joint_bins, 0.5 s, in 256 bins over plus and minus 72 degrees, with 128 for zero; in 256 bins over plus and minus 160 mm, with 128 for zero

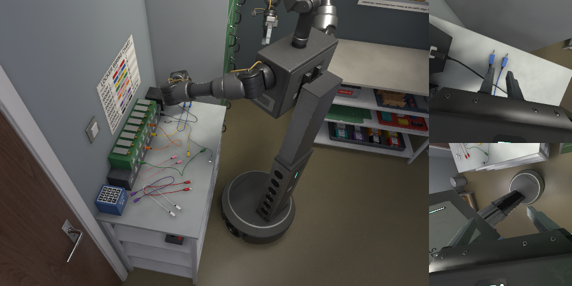R joints -38 141 51 134 -26 43 156, 317 -141 480, -34 43 -83, 59 -59 -55, 110. L joints 65 34 -93 84 -47 -18 84, 575 192 73, 26 -27 -93, -72 -70 0, 26. Torso joints 930. Base. Camera -506 1050 1348, 44 -46 -77, -68 -73 5

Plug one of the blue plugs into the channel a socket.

128 128 128 128 128 128 128 255 127 121 126 118 130 133 117 60 128 128 128 128
